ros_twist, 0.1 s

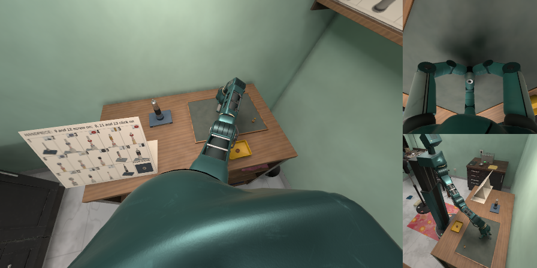R 580 -354 846, 0 0 -100, -100 -8 0, 14, tips 0 -16 135, 13 8 135, -13 8 136. Base. Camera 98 -25 1493, 48 -19 -86, -36 -93 0

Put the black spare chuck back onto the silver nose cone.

twist: {linear: {x: 0.041, y: 0.138, z: 0.109}, angular: {x: -0.01, y: -0.01, z: 0.53}}
gripper: {position: 0.000}
thumb: {thumb_x: 0.000, thumb_y: 0.000, thumb_z: 0.000}
index: {index_x: 0.000, index_y: 0.000, index_z: 0.000}
middle: {middle_x: 0.000, middle_y: 0.000, middle_z: 0.000}
cmd_vel: {linear: {x: 0.000, y: 0.000}, angular: {z: 0.00}}
